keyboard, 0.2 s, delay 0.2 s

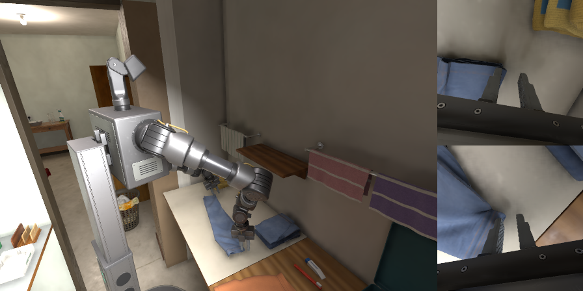R 93 846 856, 11 99 0, 96 -11 -27, 22. L -60 842 1375, 27 95 15, 88 -31 36, 28. Base. Camera 874, -2 33 94, 100 5 0

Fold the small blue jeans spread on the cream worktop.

R> d3 r3 q1 z4 L> d4 r3 w2
